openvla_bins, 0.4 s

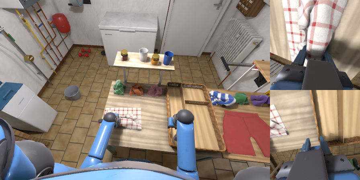R 239 233 752, 1 47 88, 99 9 -6, 34. L -143 245 917, 3 33 94, -9 94 -33, 55. Base. Head 6 54. Camera 918, 0 -58 -81

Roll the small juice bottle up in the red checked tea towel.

128 128 128 128 128 128 94 127 133 124 169 131 126 134 128 128 128 128 128
